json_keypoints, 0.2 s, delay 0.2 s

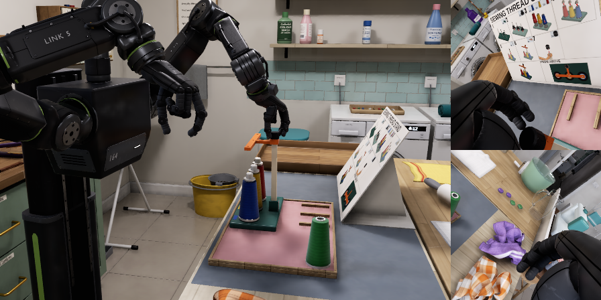R 439 -326 345, 1 -7 -100, 100 9 0, 34, tips 13 16 104, 20 63 106, 5 63 105, -8 34 55, -18 33 50. L 496 139 246, 0 0 -100, -45 -89 0, 36, tips 13 -15 104, 20 -64 105, 5 -63 105, -8 -33 56, -18 -33 50. Base. Camera 766 -1007 500, -33 91 -25, 94 34 0
{"right": {"points": [437.5, -316.9, 465.0, 411.7, -328.2, 345.3, 465.3, -323.5, 345.4], "thumb": [12.8, 16.2, 104.5], "index": [20.3, 62.6, 105.8], "middle": [5.5, 62.7, 105.4], "ring": [-8.1, 33.6, 55.4], "little": [-18.0, 33.0, 49.7]}, "left": {"points": [497.0, 138.7, 366.5, 483.8, 113.7, 246.6, 508.9, 163.4, 246.4], "thumb": [12.6, -15.4, 104.4], "index": [20.3, -63.9, 105.1], "middle": [5.4, -63.4, 105.2], "ring": [-8.5, -33.5, 55.8], "little": [-18.0, -32.9, 50.2]}, "base": [0.0, 0.0, 0.000]}

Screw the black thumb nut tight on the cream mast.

{"right": {"points": [437.3, -314.7, 465.8, 411.6, -326.0, 346.0, 465.2, -321.3, 346.2], "thumb": [12.6, 15.9, 104.3], "index": [19.6, 62.2, 105.1], "middle": [5.6, 63.1, 105.4], "ring": [-8.1, 33.8, 55.2], "little": [-17.9, 33.0, 49.7]}, "left": {"points": [496.8, 140.5, 366.9, 483.8, 115.1, 247.0, 508.3, 165.8, 246.8], "thumb": [12.0, -15.2, 104.7], "index": [20.3, -64.0, 105.1], "middle": [4.7, -63.4, 104.7], "ring": [-8.6, -33.6, 55.4], "little": [-17.9, -32.9, 50.3]}}
